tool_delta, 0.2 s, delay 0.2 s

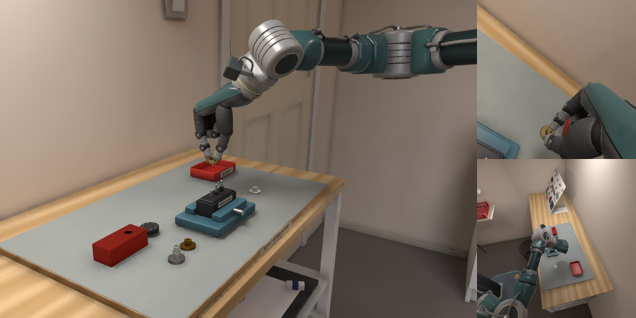R -45 215 720, -4 100 2, -86 -5 51, 0, tips 15 36 125, 16 56 126, 7 44 68, -10 42 60, -21 40 54. Base. Camera 318, 1 30 95, 100 -2 0

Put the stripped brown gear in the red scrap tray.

R418552515500500500501t501505498i500495499m500500499r500500500l500500500 B500500500
